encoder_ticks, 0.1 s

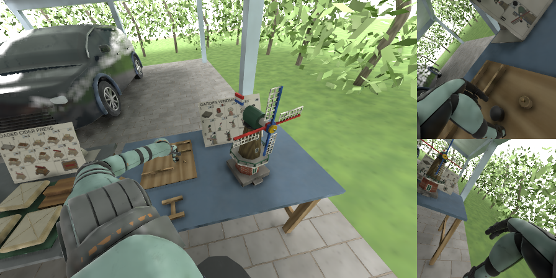R joints -30 58 38 115 127 -65 -16, 330 -438 241, 21 35 -91, 87 35 34, 75, tips 13 -4 105, 18 83 105, 4 83 105. L joints -17 66 4 82 53 -47 63, 314 674 36, -1 0 -100, -67 -74 1, 34, tips 13 -7 105, 13 -70 105, 5 -37 62. Torso joints 251. Base. Head 48 36. Camera 110 65 667, 47 60 -65, 74 -67 -9
1709,2704,2480,3359,3498,1307,1867,75,13,-4,105,18,83,105,4,83,105,1858,2795,2094,2976,2647,1516,2765,34,13,-7,105,13,-70,105,5,-37,62,251,0,0,2048,2594,2458

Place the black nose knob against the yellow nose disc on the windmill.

1709,2704,2480,3359,3498,1307,1866,75,13,-4,105,18,82,105,4,83,105,1872,2778,2082,2957,2628,1530,2758,34,13,-6,105,13,-69,105,5,-37,62,251,0,0,2048,2593,2458
